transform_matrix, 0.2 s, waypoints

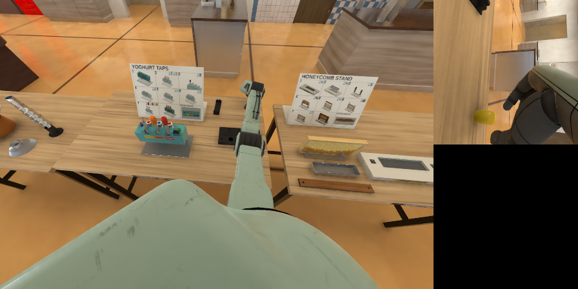R 762 584 58, 71 3 -71, 0 100 4, 26, tips 20 25 149, 20 87 150, 8 52 89, -13 48 79. Base. Head 53 55. Camera 73 58 665, 34 46 -82, 80 -60 0
matrix: -0.708 -0.004 0.707 0.762 0.025 0.999 0.030 0.584 -0.706 0.039 -0.707 0.058; gripper: 0.026; thumb: 0.020 0.025 0.149; index: 0.020 0.087 0.150; middle: 0.008 0.052 0.089; ring: -0.013 0.048 0.079
base: 0.000 0.000 0.000
head: 0.926 0.960

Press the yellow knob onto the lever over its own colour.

matrix: -0.711 -0.007 0.703 0.762 0.023 0.999 0.033 0.583 -0.702 0.039 -0.711 0.040; gripper: 0.018; thumb: 0.020 0.029 0.149; index: 0.021 0.080 0.150; middle: 0.008 0.053 0.089
base: 0.000 0.000 0.001
head: 0.924 0.960
